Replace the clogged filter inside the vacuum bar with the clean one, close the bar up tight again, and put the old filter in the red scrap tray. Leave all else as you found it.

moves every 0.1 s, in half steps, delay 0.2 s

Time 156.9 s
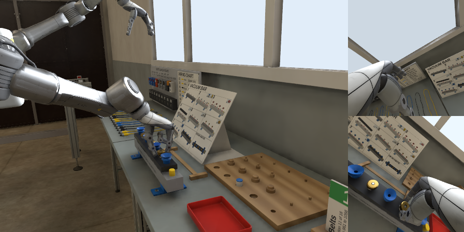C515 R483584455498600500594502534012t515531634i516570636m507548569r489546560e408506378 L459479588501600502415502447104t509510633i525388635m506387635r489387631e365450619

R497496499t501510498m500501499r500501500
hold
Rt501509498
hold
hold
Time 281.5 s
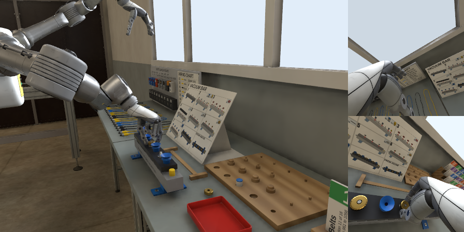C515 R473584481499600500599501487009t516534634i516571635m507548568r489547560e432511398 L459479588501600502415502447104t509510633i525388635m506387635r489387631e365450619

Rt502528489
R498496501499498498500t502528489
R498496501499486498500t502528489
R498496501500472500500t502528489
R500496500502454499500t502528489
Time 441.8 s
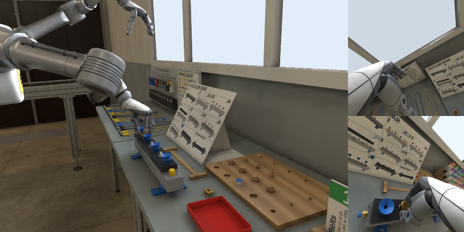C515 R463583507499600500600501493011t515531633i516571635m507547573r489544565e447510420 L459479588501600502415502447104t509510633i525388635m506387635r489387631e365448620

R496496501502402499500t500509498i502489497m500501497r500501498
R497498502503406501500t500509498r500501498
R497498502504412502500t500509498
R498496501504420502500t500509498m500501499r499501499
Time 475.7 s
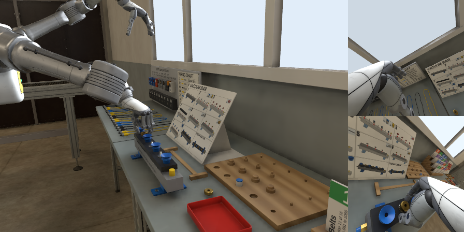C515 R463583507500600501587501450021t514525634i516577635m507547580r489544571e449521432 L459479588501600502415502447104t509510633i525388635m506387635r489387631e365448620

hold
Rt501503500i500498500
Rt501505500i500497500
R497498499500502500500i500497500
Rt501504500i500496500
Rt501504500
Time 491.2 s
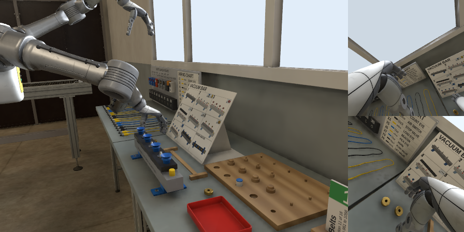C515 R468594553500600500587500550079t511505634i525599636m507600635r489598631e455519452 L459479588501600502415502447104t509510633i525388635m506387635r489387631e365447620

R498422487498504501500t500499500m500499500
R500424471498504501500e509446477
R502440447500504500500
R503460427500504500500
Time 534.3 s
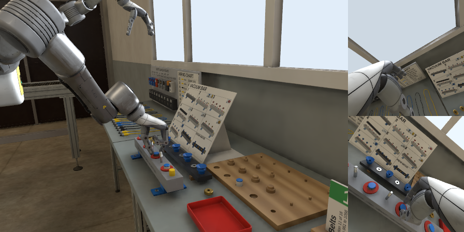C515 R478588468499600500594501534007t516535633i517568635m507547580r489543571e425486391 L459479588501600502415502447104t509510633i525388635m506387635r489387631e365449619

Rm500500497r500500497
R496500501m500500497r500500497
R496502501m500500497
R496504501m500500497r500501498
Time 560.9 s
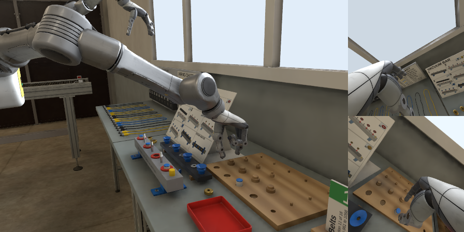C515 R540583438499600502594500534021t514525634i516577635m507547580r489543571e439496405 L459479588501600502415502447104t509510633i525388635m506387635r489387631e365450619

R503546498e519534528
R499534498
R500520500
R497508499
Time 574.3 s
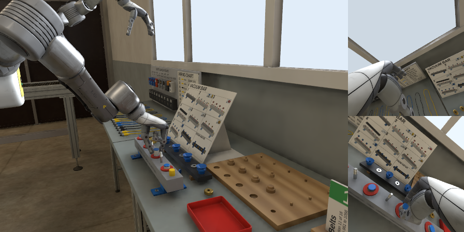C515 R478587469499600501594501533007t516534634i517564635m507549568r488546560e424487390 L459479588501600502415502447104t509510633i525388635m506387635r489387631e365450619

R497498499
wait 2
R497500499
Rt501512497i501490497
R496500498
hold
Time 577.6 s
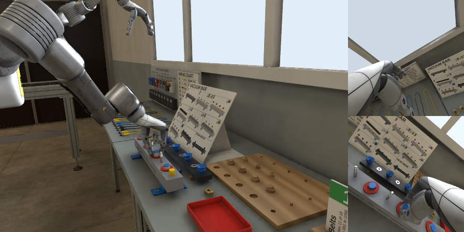C515 R478588468499600501594501533009t516532634i517566636m507549568r488546560e425488390 L459479588501600502415502447104t509510633i525388635m506387635r489387631e365450619

Rt499496500i499505500
Rt499494500i499509500m500501503r500498504
Rt499496500i499509500m500498507r501499506
Rt500499500i500504500m500496507r501500507
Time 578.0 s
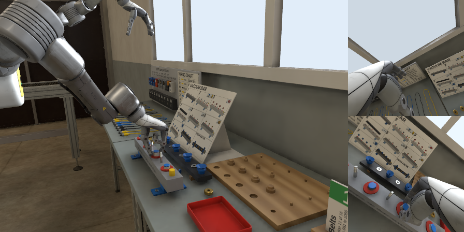C515 R478589468499600501594501533013t515530634i516569636m507549568r488546560e425488390 L459479588501600502415502447104t509510633i525388635m506387635r489387631e365450619

Ri500499500m499498507r500499506
Ri500498500m499501504r500498505
Rm499501504
hold
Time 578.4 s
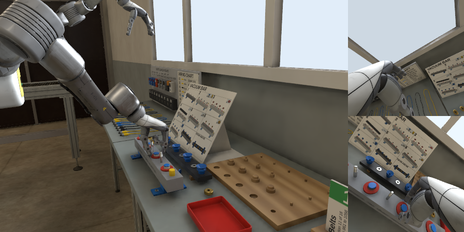C515 R478589468499600501594501533017t515528634i516574636m507546576r489544569e425488390 L459479588501600502415502447104t509510633i525388635m506387635r489387631e365450619

Rm500500502
Rm500500502
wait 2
R497490499
R497482499
R497470499
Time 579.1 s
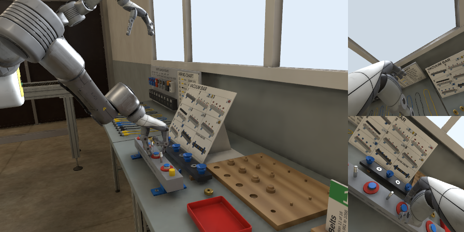C515 R478589468499600501594501533017t515528634i516574636m507546580r489543571e424488390 L459479588501600502415502447104t509510633i525388635m506387635r489387631e365450619

R497460502
R500450507
R509448513
R519456524
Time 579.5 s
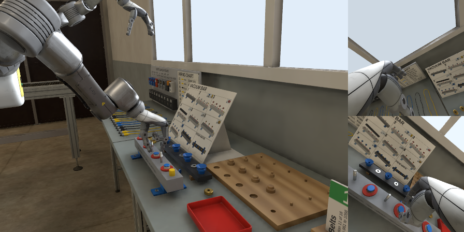C515 R478582468499600501594501533016t515528634i516574636m507547580r489543571e423483389 L459479588501600502415502447104t509510633i525388635m506387635r489387631e365450619

R529466531
R533474533
R530482530
R522486521
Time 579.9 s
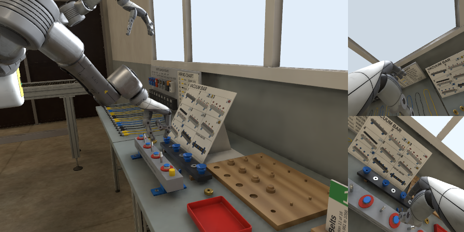C515 R483574473499600501594501533016t515528634i516574636m507547580r489543571e425483392 L459479588501600502415502447104t509510633i525388635m506387635r489387631e365450619

R512488514
R503492508
hold
hold
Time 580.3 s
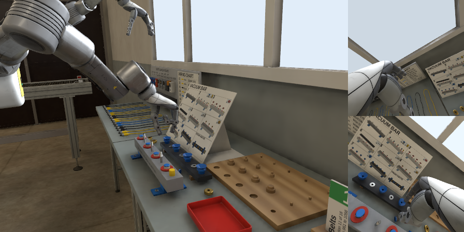C515 R488572477499600501594501533016t515528634i516574636m507547580r489543571e428485394 L459479588501600502415502447104t509510633i525388635m506387635r489387631e365450619

hold
Rt500499500i500501500
Rt498491502i501511502m500501510r500499506
Rt496478502i502522502m499515537r499502528
Rt495469499i505529500m498539550r498524552
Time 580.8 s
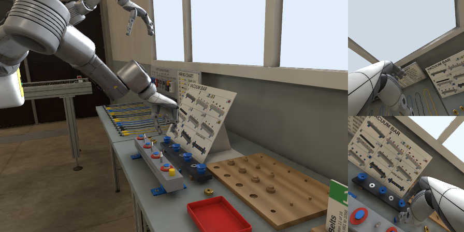C515 R488572477499600501594501533020t514525635i516577636m507546583r489543572e428485394 L459479588501600502415502447104t509510633i525388635m506387635r489387631e365450619

Rt496472497i507527497m499561540r498562552
Rm501551518r500561531
Ri504507498m502526502r501545507
Rm501510500r501519498
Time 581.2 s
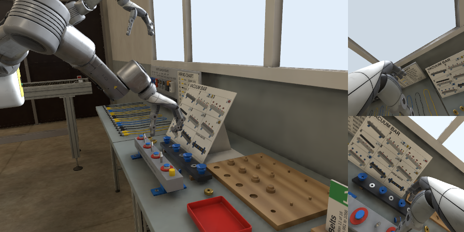C515 R488572477499600501594501533099t509492634i523611635m505603635r487594633e428485394 L459479588501600502415502447104t509510633i525388635m506387635r489387631e365450619

hold
R498496501t501505501i500495501m500495501r500496499
R501498504t501509501i500491501m500489500r500491500
R505500511t502511501i500489501m500488500r500488500
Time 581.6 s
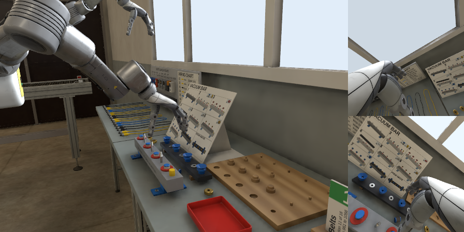C515 R488572477499600501594501533103t509491633i525611635m506611635r488611631e428485394 L459479588501600502415502447104t509510633i525388635m506387635r489387631e365450619

R511504519t502510500i500489500m500490500r500489500
R515506526t501508500i500496500m500495500r500495500
R516508530t500502500i500497500m500496500r500496500
R519508535t500503500i500497500
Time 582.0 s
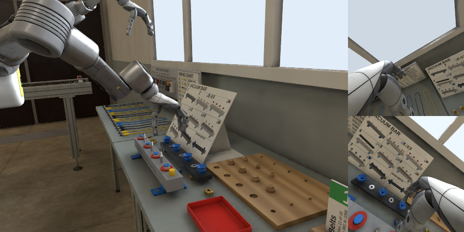C515 R490573481499600501594501533076t511505634i525598636m506597635r488598631e431488396 L459479588501600502415502447104t509510633i525388635m506387635r489387631e365450619

R523510537t500502500i500498500m500499500
R524516539t500499500i500501500m500499500e533530538
R524524535t500501500i500499500
R518532526t500502500m500499500
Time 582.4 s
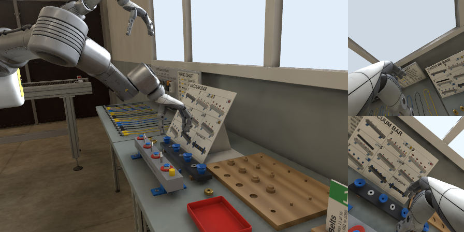C515 R495576488498600501594501534073t511507634i525596636m506595635r488596631e437494402 L459479588501600502415502447104t509510633i525388635m506387635r489387631e365450619

R511542516t500499500i500500499
R504548509i500501500
R501546504t500503500i500498500m500499500
R501540502t500499499i500499500m501500500
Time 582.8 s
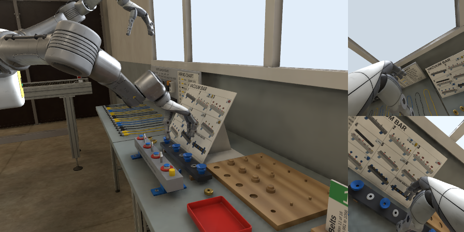C515 R499585492498600500594501533073t511506634i525596635m506595635r488596631e440501406 L459479588501600502415502447104t509510633i525388635m506387635r489387631e365450619

R500534500
R500526500t500499500
R498516501t500501500
R498508501m499500500
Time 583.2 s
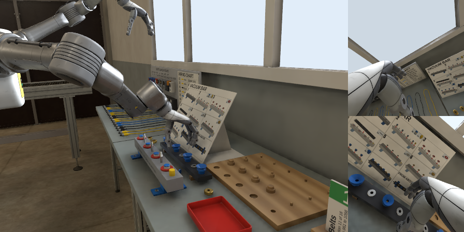C515 R499592492499600500594501533073t511506634i525595635m507594635r488596631e441506408 L459479588501600502415502447104t509510633i525388635m506387635r489387631e365450619

hold
hold
hold
R498498501
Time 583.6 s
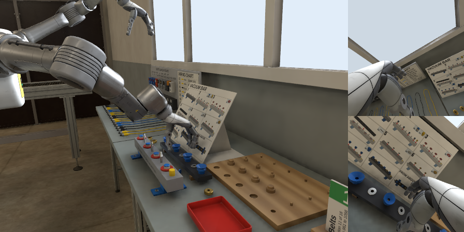C515 R500594492499600501594501533071t511507634i525595635m506594635r488596631e441507408 L459479588501600502415502447104t509510633i525388635m506387635r489387631e365450619

R497504502
R497508502
R497510499
R497508499
R497508499
R498508501
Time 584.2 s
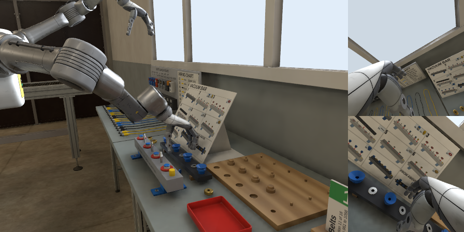C515 R500596493499600501594501533071t511507634i525595635m506594635r488596631e441509408 L459479588501600502415502447104t509510633i525388635m506387635r489387631e365450619

R498510501
R498510501
R497510499
R496508501
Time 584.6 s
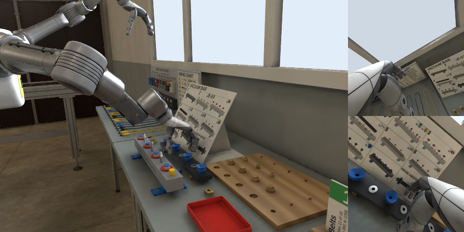C515 R500598493499600501594501534071t511507634i525595635m506594635r488596631e441511409 L459479588501600502415502447104t509510633i525388635m506387635r489387631e365450619

R496510501
R497510499
R497510499
R498510501
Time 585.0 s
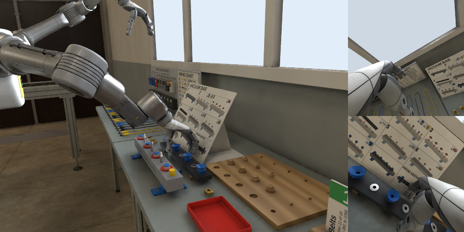C515 R499601493499600501594501533071t511507634i525595635m506594635r488596631e441512409 L459479588501600502415502447104t509510633i525388635m506387635r489387631e365450619

R498510501
R498510501
hold
R497500499
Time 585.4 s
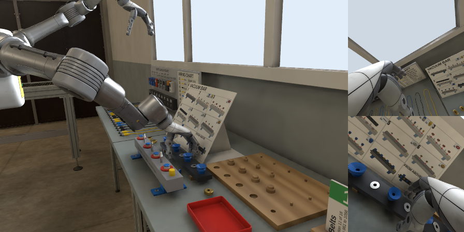C515 R500603493499600501594501533071t511507634i525595635m506594635r488596631e441514410 L459479588501600502415502447104t509510633i525388635m506387635r489387631e365450619

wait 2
Rt500502500i500498500m500499500r500498500
R499498498t501505500i500494500m500495500r500495500
Rt501505500r500495500
Rt501505500i500495500m500495500r500495500
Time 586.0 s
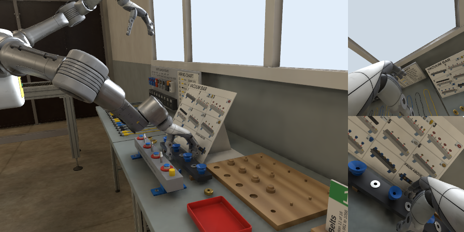C515 R500604492499600501594501533068t512509634i525593635m506593635r488594631e441515409 L459479588501600502415502447104t509510633i525388635m506387635r489387631e365450619

Rt501505500i500495500m500495500r500495500
Ri500495500m500495500r500495500
Rt501504500i500495500m500495500r500495500
Rt501504500i500495500m500495500r500495500
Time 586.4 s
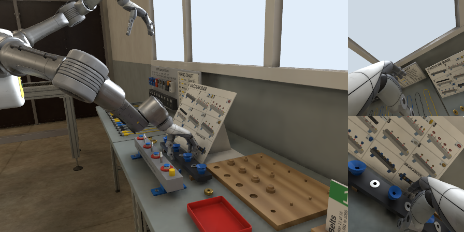C515 R500604492499600501594501533055t513515634i525586635m506586636r488587631e441515409 L459479588501600502415502447104t509510633i525388635m506387635r489387631e365450619

Rt501504500i500500501m500499500r500495500
Rt500499500i500501500r500495500
Rt501514498i499492499m500495499r500498500
Rt502530493i499482496m500490497r500496499
Rt504542487i498476494m500487496r500493499
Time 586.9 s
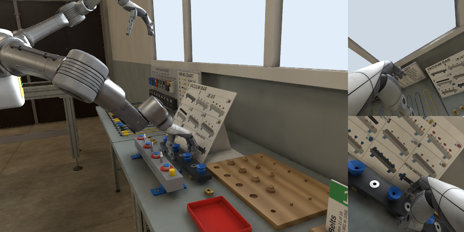C515 R500604492499600501594501534049t513518634i525583635m506583636r488583631e441515409 L459479588501600502415502447104t509510633i525388635m506387635r489387631e365450619

Rt504541487
Rt504542486i498476494m500486496
Rt504541486
R498496501t504541486
R498494501t504541486
R497490502t504541486
R498482501t504541486m500486497r500493499
R498476501t504542486
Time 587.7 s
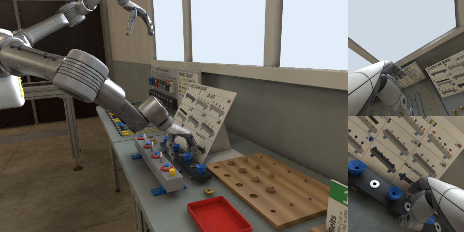C515 R500604492498600500594501534046t514520634i524581635m506582635r488582631e441514409 L459479588501600502415502447104t509510633i525388635m506387635r489387631e365450619

R497470499t504542486
R496462501t504542486
R497458502t504542486e504474502
R498456501t504542486
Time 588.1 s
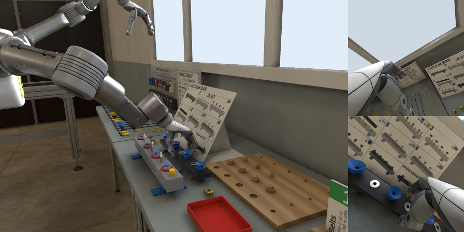C515 R500599492499600501594501533046t513519634i524581635m507582636r488582632e441511408 L459479588501600502415502447104t509510633i525388635m506387635r489387631e365450619

R496454501t504542486
R493452500t504542486
R489448498t504542486
R481450494t504542486
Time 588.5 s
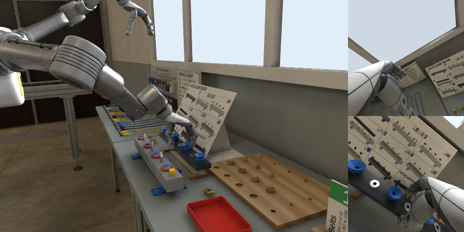C515 R500591492499600501594501533046t513519634i524581635m507582636r488582632e440505407 L459479588501600502415502447104t509510633i525388635m506387635r489387631e365449619

R472452490t504542486
R466454489t504542486
R462458487t504542486
R458466485t503542486r501493498
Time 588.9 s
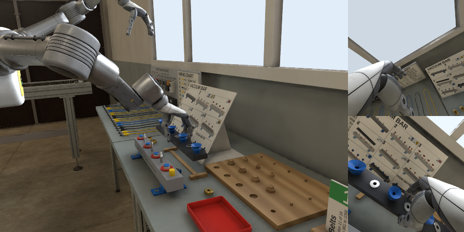C515 R495582491499600501594501533046t513519634i524581635m507582636r488582632e438499403 L459479588501600502415502447104t509510633i525388635m506387635r489387631e365449619

R455474485t503542486
R455480485t503542486
R457486486t503542486r500493499
R457490486t503542486
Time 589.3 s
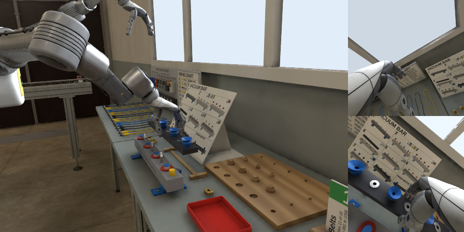C515 R487577487499600501594500533046t513519634i525581635m507582636r489582631e434494399 L459479588501600502415502447104t509510633i525388635m506387635r489387631e365449619

R459494487t503542486
R462496487t503542486i499477494e490484492
R465496488t503542486
R468494488t503542486
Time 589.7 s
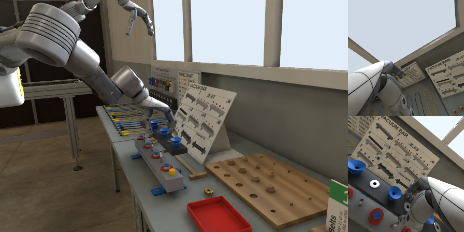C515 R479577485499600501594501533046t513519634i525581635m507582636r489582631e431491396 L459479588501600502415502447104t509510633i525388635m506387635r489387631e365450619

R472494490t503542486
R475498493t503542486
R482496495t503542486
R489494498t504542486
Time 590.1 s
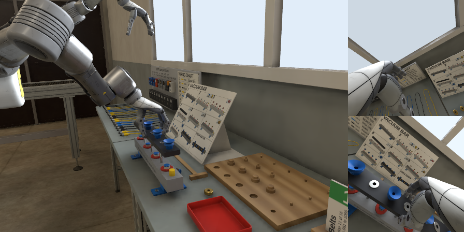C515 R474577482499600501594501533046t513519634i526581635m507582636r489582631e428489394 L459479588501600502415502447104t509510633i525388635m506387635r489387631e365450619

Rt504542486
R496496501t504542486m499486496
Rt504542486
Rt504542486
Rt504542486
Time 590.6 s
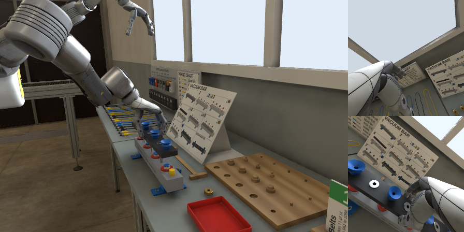C515 R472577482499600501594501533046t513519634i526581635m507582636r489582631e428488393 L459479588501600502415502447104t509510633i525388635m506387635r489387631e365450619

Rt504542486
Rt504542486
Rt504542486
Rt504542486
R497496499t504542486
R497498499497502499500t504542486
R497502499t504542486
R497504502497502499500t504542486
R496504501499502498500t504542486
R496500501499502498500t504542486
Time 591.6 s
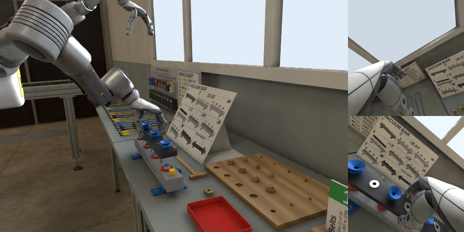C515 R473578482499600499595501533046t513519634i526581635m507582636r489582631e429490394 L459479588501600502415502447104t509510633i525388635m506387635r489387631e365450619

R497498499t504542486
Rt504542486
Rt504542486
Rt504542486
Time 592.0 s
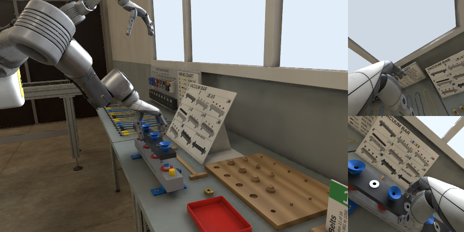C515 R473579482499600499595501531046t513519634i526581635m507582636r489582631e429490394 L459479588501600502415502447104t509510633i525388635m506387635r489387631e365450619

Rt504542486
Rt504542486
Rt504542486
Rt504542486
Rt504542486
Rt504542486
Rt504542486
R497496502t504542486
R498498501t504542486
R497500499t504542486
R497500499t504542486
R496500501t504542486
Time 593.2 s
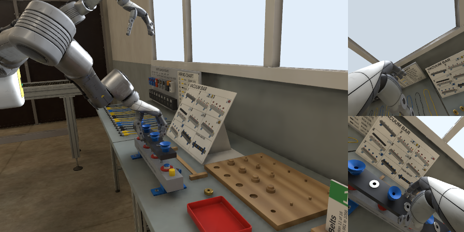C515 R473579482499600499595501532046t513519634i526581635m507582636r489582631e429491394 L459479588501600502415502447104t509510633i525388635m506387635r489387631e365450619

R498502501t504542486
R497502499t505542486
R496502501t505542486
R496500501t505542486
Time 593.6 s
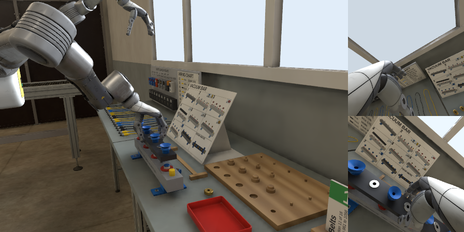C515 R473581482499600499595501531046t513519634i526581635m507582636r489582631e430492394 L459479588501600502415502447104t509510633i525388635m506387635r489387631e365450619

R497500502t505542486
R497500502t505542486
R497500499t505542486
R497500499t505542486
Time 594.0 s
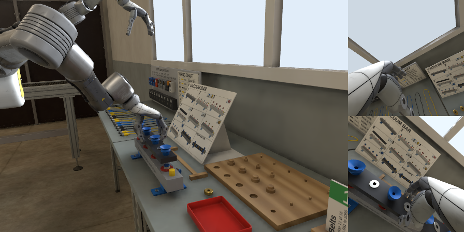C515 R473582482499600499595501532046t513519634i526581635m507582636r489582631e430493395 L459479588501600502415502447104t509510633i525388635m506387635r489387631e365450619

R497500499t505542486
Rt505542486
Rt505542486
Rt505542486
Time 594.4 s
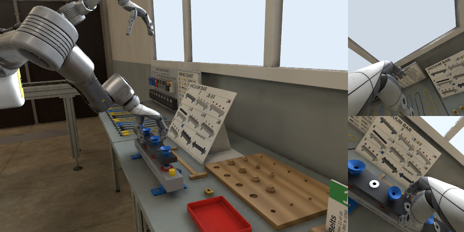C515 R473583482499600499595501532046t513519634i526581635m507582636r489582631e430493395 L459479588501600502415502447104t509510633i525388635m506387635r489387631e365450619

Rt505542486
Rt505542486
Rt505542486
Rt505542486
Rt505542486
Rt505542486
Rt505542486
Rt505542486
Rt505542486
R498496501t505542486
R498498501t505542486
R497500502t505542486
R496500501t505542486
R496500501t505542486i497477495
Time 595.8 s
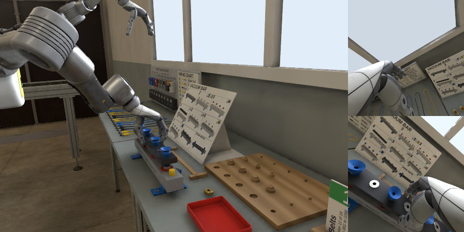C515 R473583482499600499595501532046t513519634i526581635m507582636r489582631e430494395 L459479588501600502415502447104t509510633i525388635m506387635r489387631e365450619

R497500499t505542486
R498502501t505542486
Rt505542486i498477494
R496500501t505542486
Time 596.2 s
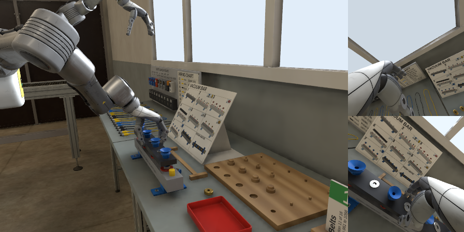C515 R473585482499600499595501532046t513519634i525581636m506582636r489582631e430495395 L459479588501600502415502447104t509510633i525388635m506387635r489387631e365450619

Rt505542486
R497498499t505542486
R497498499t505542486
Rt505542486
